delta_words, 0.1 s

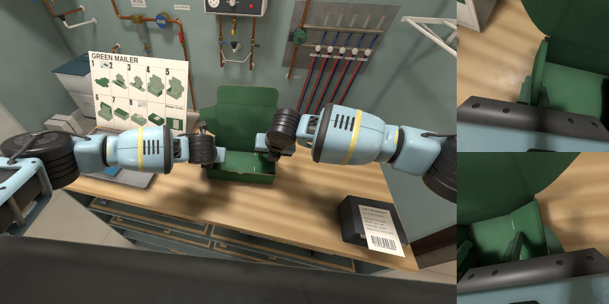R 137 491 418, 1 93 37, 99 3 -12, 44. L -59 531 444, 6 82 57, 99 0 -11, 9. Base. Head 6 49. Camera 1415, 0 75 66, 100 0 0

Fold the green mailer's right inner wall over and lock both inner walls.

R left 2 down 3 away 1 tipaway 0 close 2 L down 8 tipaway 3 close 4 B500500500
